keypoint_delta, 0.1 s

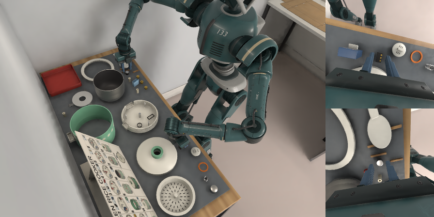R -168 995 1051, 0 100 0, 85 0 52, 34. L 144 989 560, 32 93 19, 51 0 -86, 32. Base. Camera 1046, 4 79 61, 100 -5 0

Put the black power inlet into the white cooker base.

R500500500500500500500500500 L500500500 B500500500
